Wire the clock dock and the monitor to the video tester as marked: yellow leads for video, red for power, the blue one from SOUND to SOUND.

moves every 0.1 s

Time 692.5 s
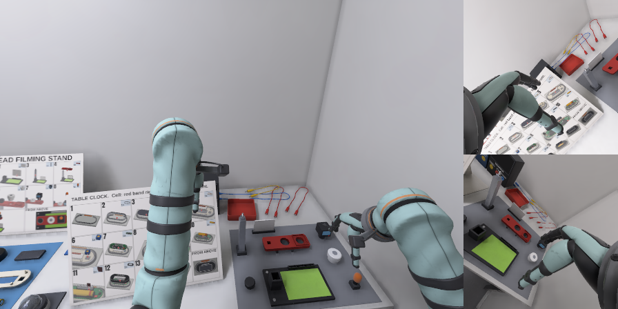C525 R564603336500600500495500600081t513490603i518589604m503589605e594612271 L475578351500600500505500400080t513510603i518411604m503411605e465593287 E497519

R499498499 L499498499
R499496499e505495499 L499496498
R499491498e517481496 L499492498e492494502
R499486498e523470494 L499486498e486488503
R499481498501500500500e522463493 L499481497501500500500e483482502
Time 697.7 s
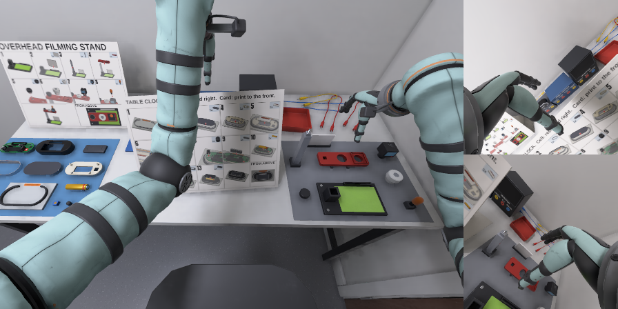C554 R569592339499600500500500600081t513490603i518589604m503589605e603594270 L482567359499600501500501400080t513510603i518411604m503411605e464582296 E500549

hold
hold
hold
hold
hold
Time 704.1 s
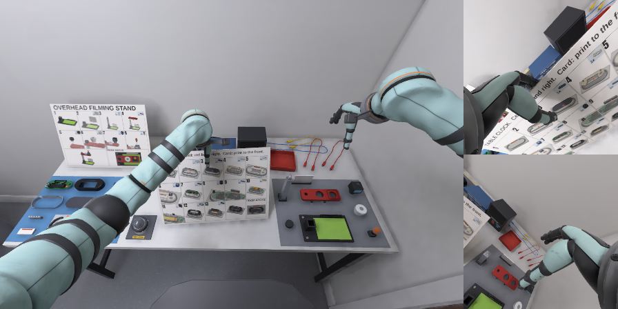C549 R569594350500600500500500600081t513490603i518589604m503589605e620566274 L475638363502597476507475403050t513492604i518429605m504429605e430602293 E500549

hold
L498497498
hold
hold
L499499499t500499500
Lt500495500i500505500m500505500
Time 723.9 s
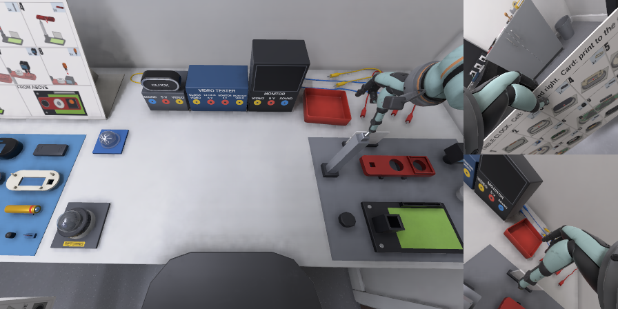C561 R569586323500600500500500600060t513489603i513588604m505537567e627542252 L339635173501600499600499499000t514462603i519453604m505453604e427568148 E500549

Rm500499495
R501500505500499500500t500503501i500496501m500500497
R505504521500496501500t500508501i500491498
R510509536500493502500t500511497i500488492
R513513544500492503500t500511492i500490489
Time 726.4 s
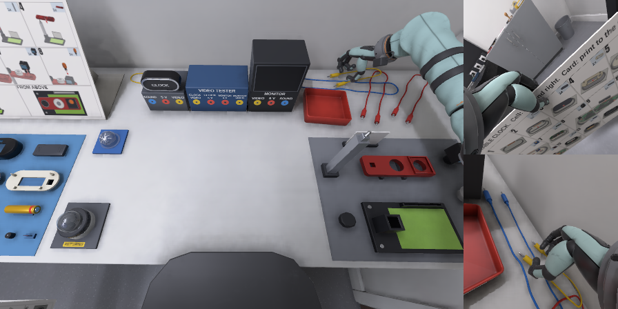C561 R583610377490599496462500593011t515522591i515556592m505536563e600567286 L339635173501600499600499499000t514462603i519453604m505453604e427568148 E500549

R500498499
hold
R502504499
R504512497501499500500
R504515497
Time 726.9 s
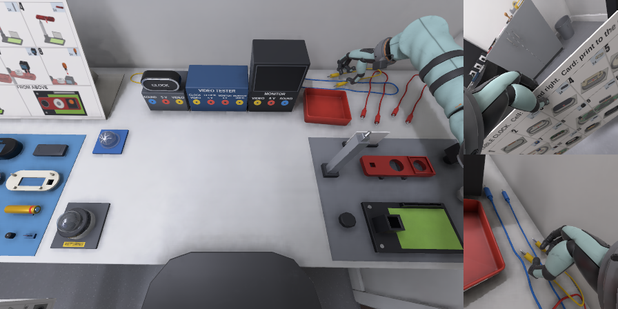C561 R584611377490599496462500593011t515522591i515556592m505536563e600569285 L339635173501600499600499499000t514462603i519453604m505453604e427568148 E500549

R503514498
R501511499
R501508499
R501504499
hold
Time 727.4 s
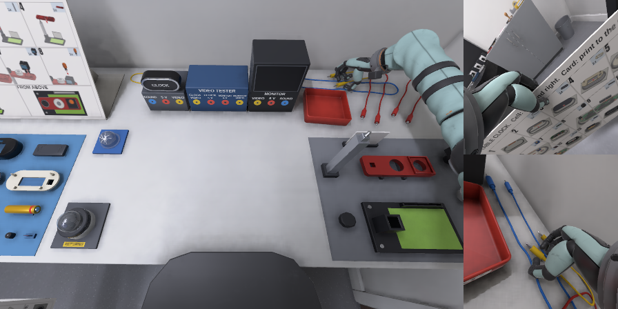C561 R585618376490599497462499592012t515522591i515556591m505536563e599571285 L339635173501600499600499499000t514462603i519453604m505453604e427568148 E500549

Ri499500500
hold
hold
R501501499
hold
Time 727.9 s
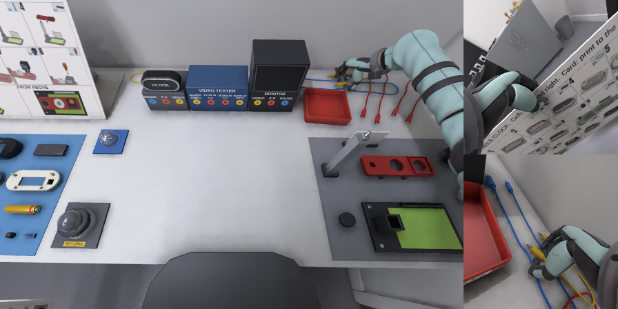C561 R585618377490599497462499592012t514522591i514556591m505536563e599571285 L339635173501600499600499499000t514462603i519453604m505453604e427568148 E500549

hold
hold
hold
Ri500500502
Rt500505500i500496501
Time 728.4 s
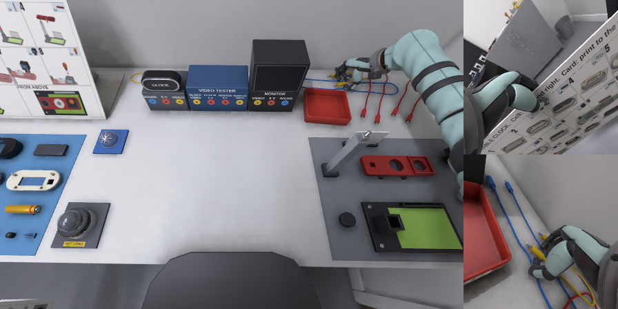C561 R585618377490599497462499592012t514522591i514556591m505536563e599571285 L339635173501600499600499499000t514462603i519453604m505453604e427568148 E500549

R501500499
Ri500497500
R501500498i500501500
Rt500501500
R501499498t500501500
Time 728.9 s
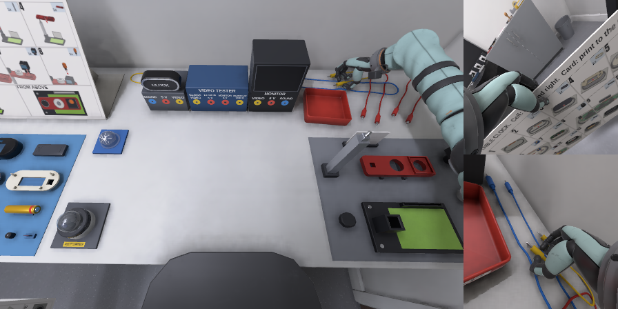C561 R585618376490599497462499592006t515527591i515555591m505536563e599571285 L339635173501600499600499499000t514462603i519453604m505453604e427568148 E500549

Rt500502500
Rt500502500
Rt500503500
hold
hold
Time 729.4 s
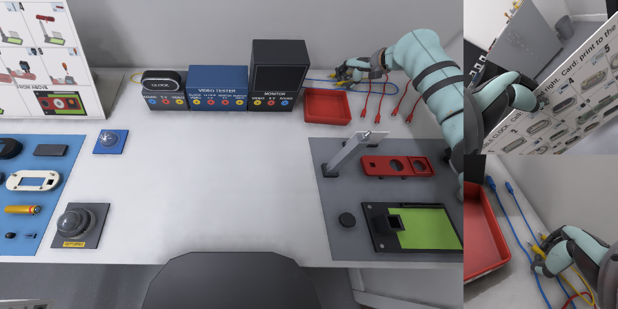C561 R585618376490599496462499592004t515530591i515556591m505536563e599571285 L339635173501600499600499499000t514462603i519453604m505453604e427568148 E500549

Rt500502500
hold
Rt500502500
Rt500491500i500501500
hold
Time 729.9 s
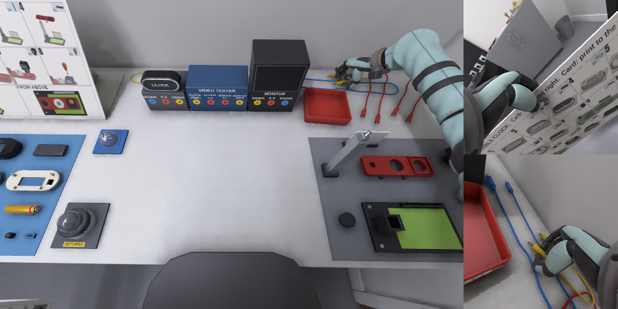C561 R585618376490599496462499592003t515530591i515556591m505536563e599571285 L339635173501600499600499499000t514462603i519453604m505453604e427568148 E500549

hold
hold
R500497499
R501491499i499501501
R501485500
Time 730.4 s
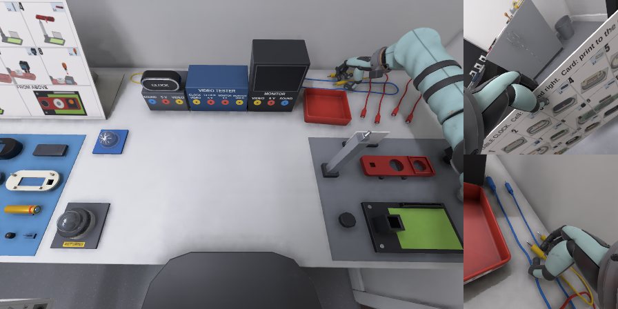C561 R585616376490599496462500592011t515523591i514557592m505536563e599570285 L339635173501600499600499499000t514462603i519453604m505453604e427568148 E500549

R503481500
R504482500
R503489500
hold
R500498499
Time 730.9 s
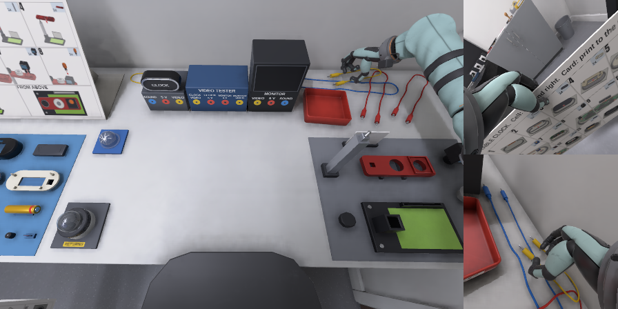C561 R586610377490599496462500592012t515523591i514557592m505536563e600568285 L339635173501600499600499499000t514462603i519453604m505453604e427568148 E500549

hold
hold
R497506501500501500500
R495513502500503500500
R495514501
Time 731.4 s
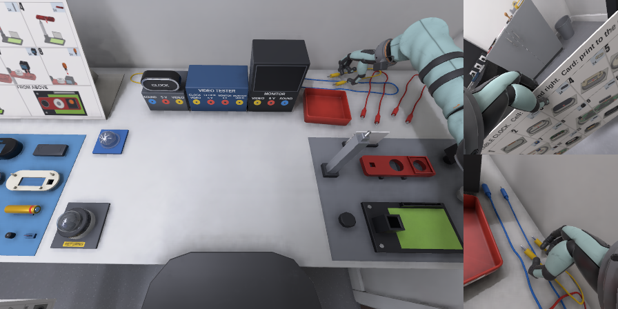C561 R585612377490599496463500593012t515523591i514557592m505536563e599569286 L339635173501600499600499499000t514462603i519453604m505453604e427568148 E500549

R498512499500501500500
R499510499500501500500
R499507499
R500505499
hold
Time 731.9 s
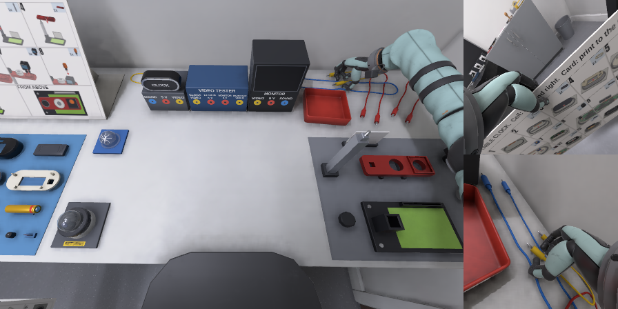C561 R584618378489599497465499594011t515523591i514556591m505536563e598571286 L339635173501600499600499499000t514462603i519453604m505453604e427568148 E500549

Ri500500501
Ri500501501
Rt500503500i500498501
R500500498t500505500i500496501
hold
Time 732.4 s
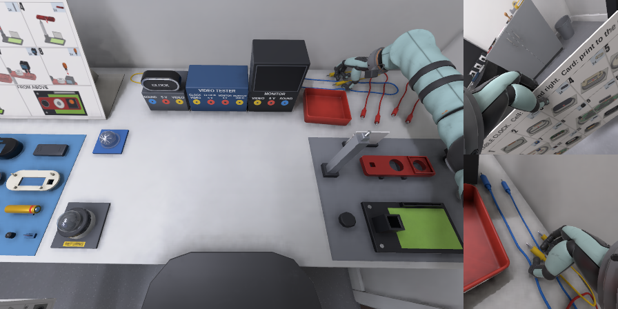C561 R584618378489599497465499594008t515524591i515554591m505536563e598571286 L339635173501600499600499499000t514462603i519453604m505453604e427568148 E500549

R501499498i500496501
Rt500502500i500502501
hold
R501499499t500502499
Rt500503500
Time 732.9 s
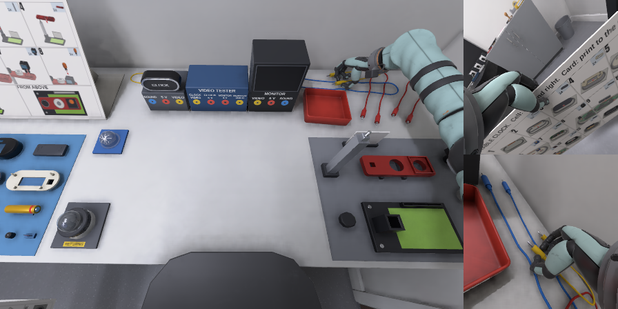C561 R584618377490599496465500594004t515528591i515554591m505536563e598571286 L339635173501600499600499499000t514462603i519453604m505453604e427568148 E500549

Rt500503500
Rt500503500
Rt500503500
hold
Rt500498500
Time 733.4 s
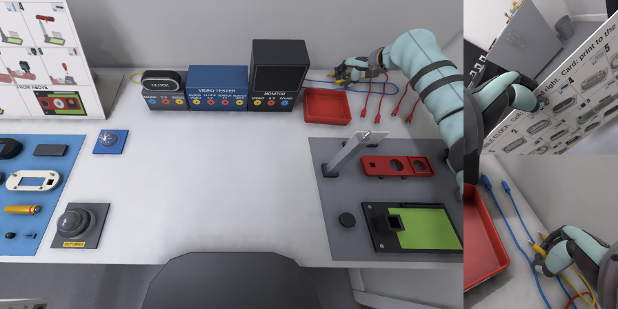C561 R584618377490599496465500594001t515532591i515555592m505536563e598571285 L339635173501600499600499499000t514462603i519453604m505453604e427568148 E500549

Rt500498499i500498499
Rt500497499i500499499
Rt500495500i500501500
Rt499493500
hold
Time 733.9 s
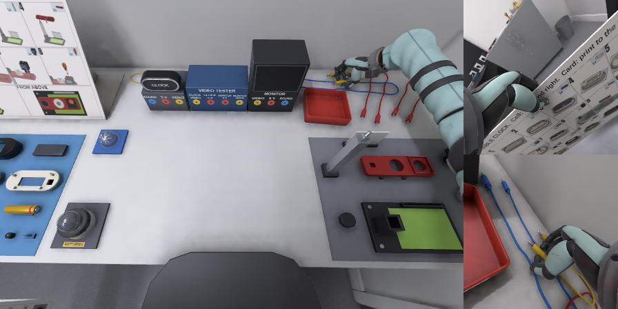C561 R584618377490599496465500594007t515526590i515555591m505536563e598571285 L339635173501600499600499499000t514462603i519453604m505453604e427568148 E500549

hold
R500497499t500498500
R501492499
R501485499
R502481500 Lm500507496
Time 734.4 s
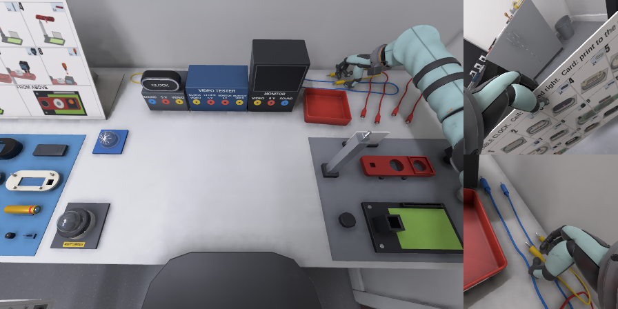C561 R584615377490599496465500594011t514523590i515556592m505536563e599570285 L339635173501600499600499499000t514462603i519453604m505453604e427568148 E500549

R503481500
R502488499
R501495499
hold
hold
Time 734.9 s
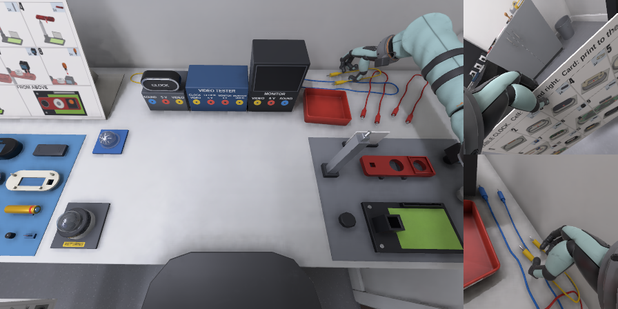C561 R585610377490599496465500594011t514523590i515556592m505536563e600568286 L339635173501600499600499499000t514462603i519453604m505452604e427568148 E500549

R499505500505505501500t500502500i500498500
R497510500509509503500i500498499m500500499
R497511498508507503500t500504499i500496498m500500498
R498510498505504502500t500499500i500499500m500501500
R499509499503502501500t500501500i500498500m500500499
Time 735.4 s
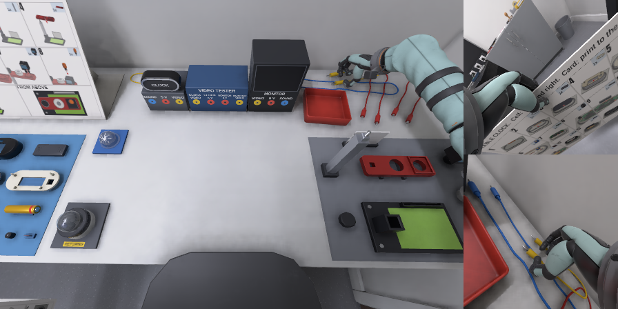C561 R584615378487599508475489596007t514525590i515553591m505536561e603573280 L338635173501600499600499499000t514462603i519453604m505452604e427568148 E500549

R500507500i500501501m500500501
R500504500i500499500
Ri500501500
hold
hold
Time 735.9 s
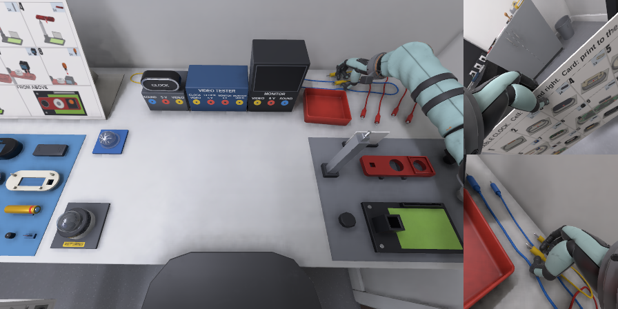C561 R583617378486599509475488596007t514526590i515553591m505536562e603574280 L339635173501600499600499499000t514462603i519453604m505452604e427568148 E500549

Rt500504500i500496500
hold
Ri500496500
Rt500503500i500496500
Rt500498500i500499500
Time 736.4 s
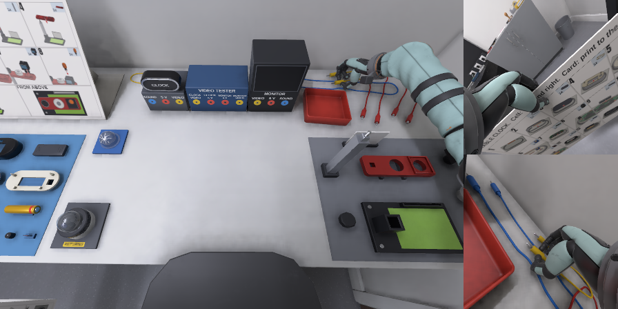C561 R583617378486599509475488596002t514529590i515550591m505536562e603574280 L339635173501600499600499499000t514462603i519453604m505452604e427568148 E500549

Rt501501499i501497499m500500499
Rt501505497i501494497m500500497
Rt501506497i501494497
Rt501506498m500500497
Rm500500497
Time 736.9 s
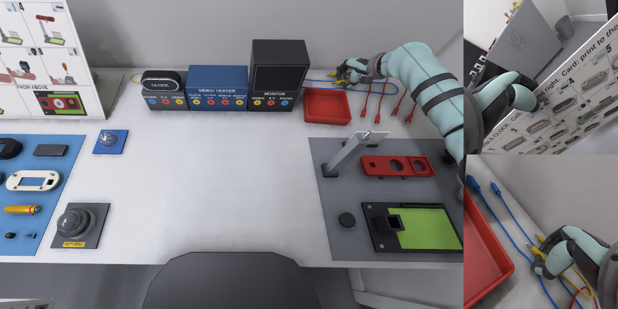C561 R583617378486599509475488596001t515528590i515548591m505537559e603574280 L339635173501600499600499499000t514462603i519453604m505452604e427568148 E500549

hold
Ri501494497m500500497
hold
hold
Rm500500498
hold
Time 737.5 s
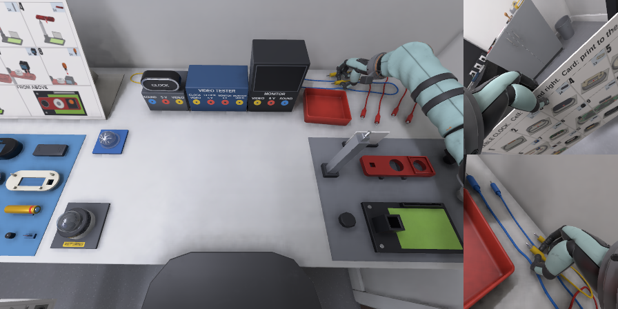C561 R583617378486599509475488596001t515529590i515548591m506537554e603574280 L339635173501600499600499499000t514462603i519453604m505452604e427568148 E500549

hold
Rm500501499
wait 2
R501492499
R501486499
R500480498
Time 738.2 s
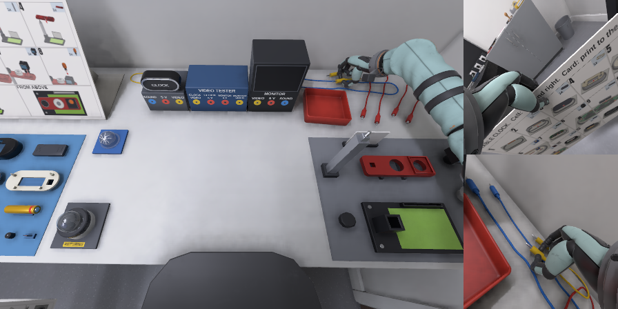C561 R584615378486599509475488596002t515529590i515548591m506538553e604573280 L338635173501600499600499499000t514462603i519453604m505452604e427568148 E500549

R500475498500501500500
R500467498500502500500
R500460498500505500500
R500454499500509500500
R500449499500512500500
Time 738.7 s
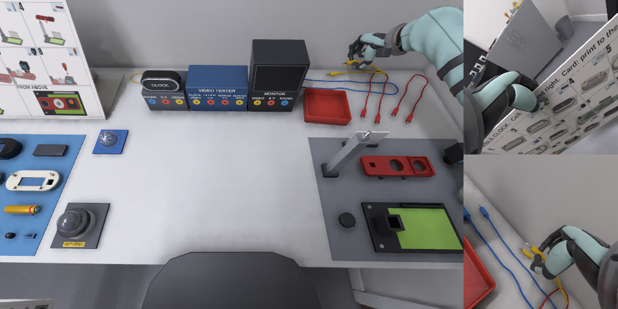C561 R584596378487599510483488598002t515529590i515548591m506538553e608565279 L338635173501600499600499499000t514462603i519453604m505452604e427568148 E500549

R500446498500515500500
R500446497500517500500
R501447496500518500500
R502447495500519500500
R500447494500519501500
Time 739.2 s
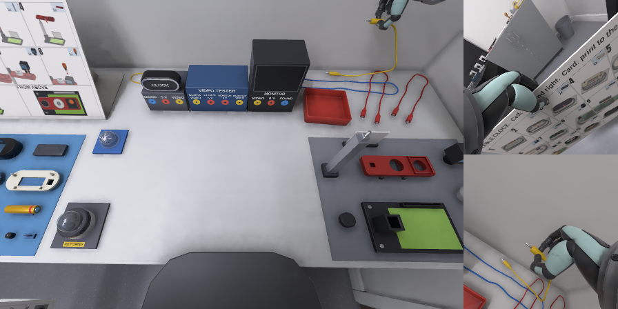C561 R584568376491599514515487598002t515529590i515548591m506538553e609550281 L339635173501600499600499499000t514462603i519453604m505452604e427568148 E500549

R499447493500518500500
R500448494499518500500
R501448496499519500500
R500449495500519500500
R500450491500519499500
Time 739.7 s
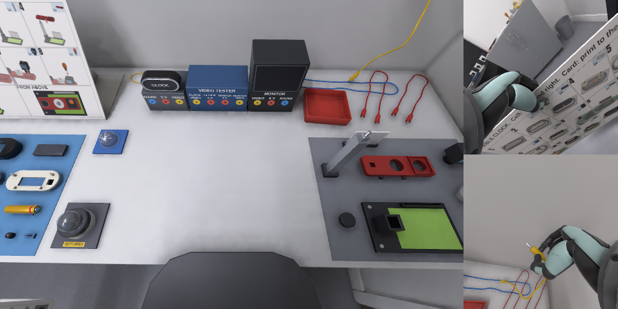C561 R584540374496599516549488586001t515529590i515548591m506538553e603534287 L339635173501600499600499499000t514462603i519453604m505452604e427568148 E500549

R498455482500519499500
R497460473500519500500
R495468463500517500500e502473490 Le501500500
R493475456500516500500
R492481453499515500500e510467476
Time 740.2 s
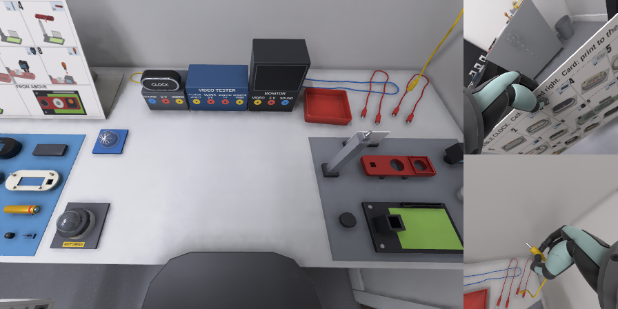C561 R583521360501598517573487567001t515529590i515547591m506538553e601519283 L339635172501600499600499499000t514462603i519453604m505452604e427568148 E500549

R492485454499513500500e509461470
R494490459498510500500e506463470
R496493466498508501500t500507497i501495498m500500499e502471475
R497496481498505501500e500483485
hold
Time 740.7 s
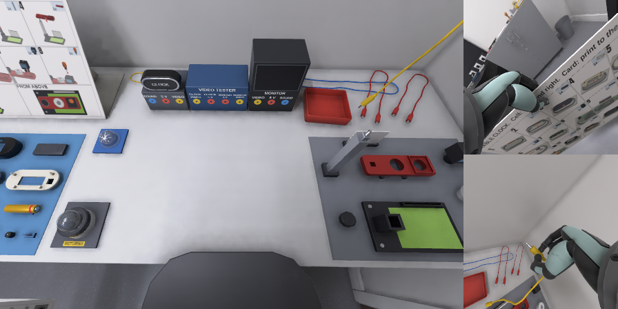C561 R579515339505598517585487551001t514529590i516547591m506538553e605503270 L339635173501600499600499499000t514462603i519453604m505452604e427568148 E500549

R500500499
R501500499
hold
hold
R500498498
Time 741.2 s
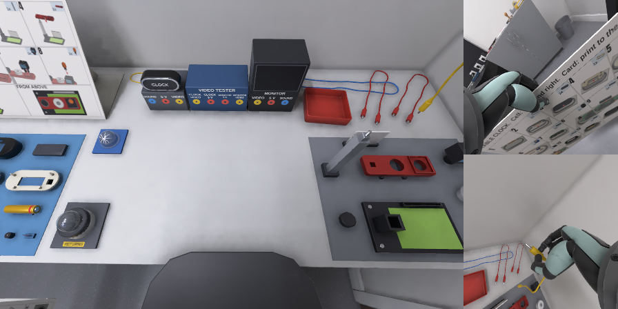C561 R579515339505599516585487551001t514529590i516548591m506538552e604503270 L339635173501600499600499499000t514462603i519453604m505452604e427568148 E500549

R500498498
hold
hold
hold
hold
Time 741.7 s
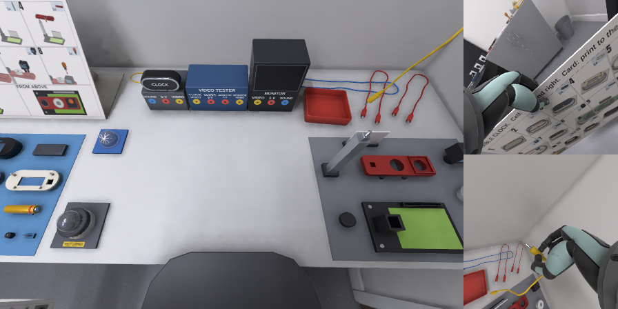C561 R579515339505599516585488551001t514529590i516548591m506538552e604503269 L339635173501600499600499499000t514462603i519453604m505452604e427568148 E500549

hold
hold
hold
hold
hold
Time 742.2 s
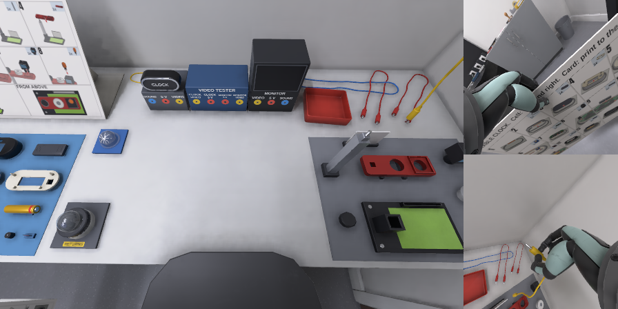C561 R579515339505599516585488551001t514529590i516548591m506538552e604503269 L339635173501600499600499499000t514462603i519453604m505452604e427568148 E500549

hold
hold
Rt502506497
hold
hold
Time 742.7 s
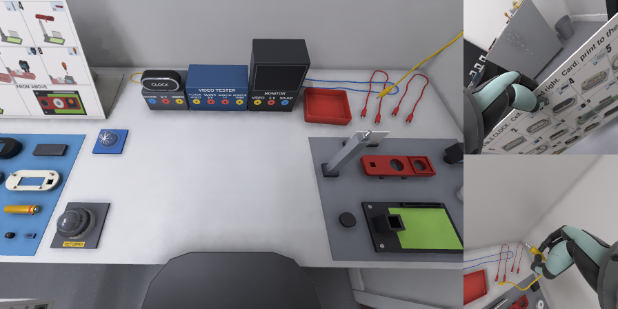C561 R579515339505599516585488551001t514529590i516547591m506538552e604503269 L339635173501600499600499499000t514462603i519453604m505452604e427568148 E500549

hold
hold
hold
hold
hold
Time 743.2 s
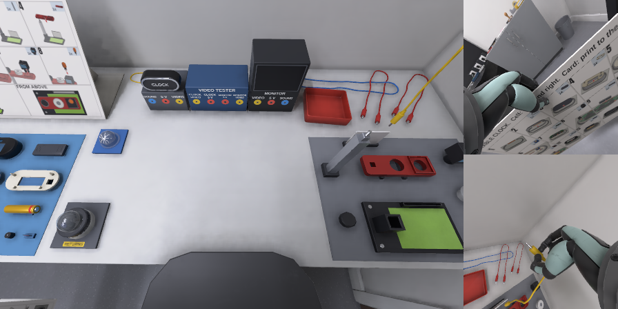C561 R579515339505599516585488551001t515529590i516547591m506538552e604503269 L339635173501600499600499499000t514462603i519453604m505452604e427568148 E500549

hold
hold
hold
hold
hold
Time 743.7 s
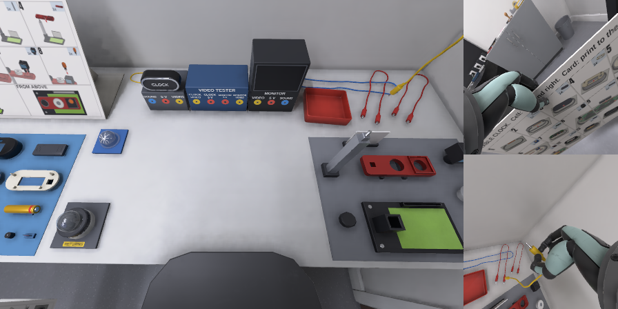C561 R579515339505599516585488551001t515529590i516547591m506538552e604503269 L339635173501600499600499499000t514462603i519453604m505452604e427568148 E500549

hold
hold
hold
hold
hold
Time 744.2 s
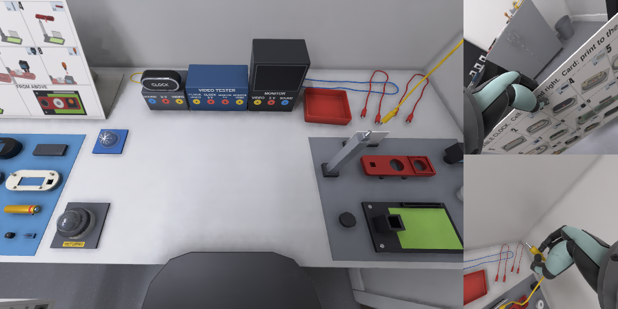C561 R579515339505599516585488551001t515529590i516547591m506538552e604503269 L339635173501600499600499499000t514462603i519453604m505452604e427568148 E500549

hold
hold
hold
hold
hold
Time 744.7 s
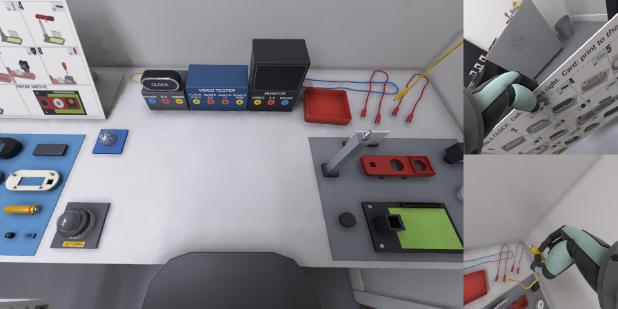C561 R579515339505599516585488551001t515529590i516547591m506538552e604503269 L339635173501600499600499499000t514462603i519453604m505452604e427568148 E500549

hold
hold
hold
hold
hold
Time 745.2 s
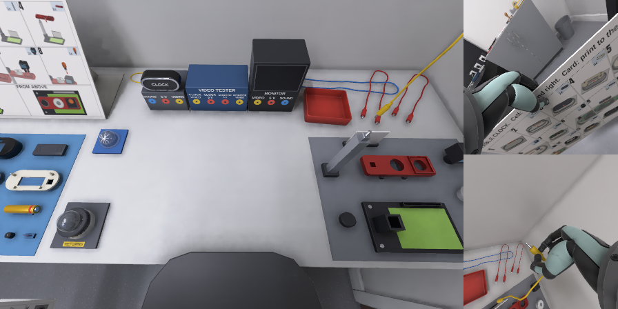C561 R579515339505599516585488551001t515529590i516547591m506538552e604503269 L339635173501600499600499499000t514462603i519453604m505452604e427568148 E500549

hold
hold
hold
hold
hold
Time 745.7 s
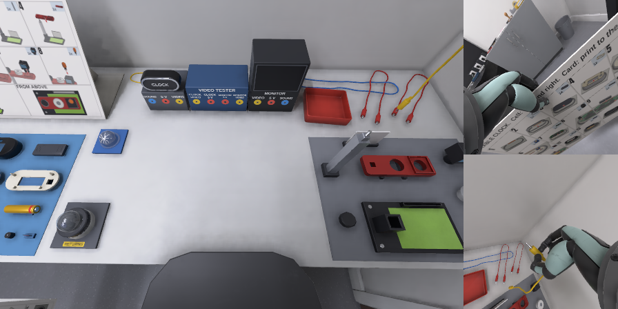C561 R579515339505599516585488551001t515529590i516547591m506538552e604503269 L339635173501600499600499499000t514462603i519453604m505452604e427568148 E500549

hold
hold
hold
hold
hold
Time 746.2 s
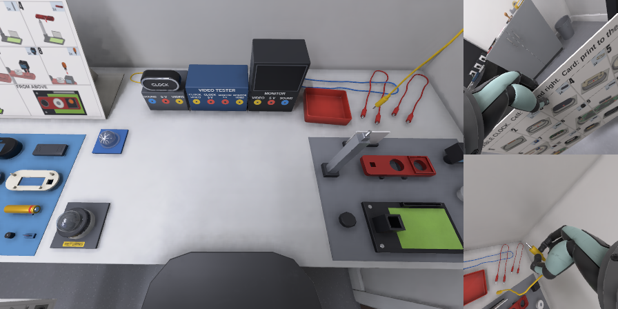C561 R579515339505599516585488551001t515529590i516547591m506538552e604503269 L339635173501600499600499499000t514462603i519453604m505452604e427568148 E500549

hold
hold
hold
hold
hold
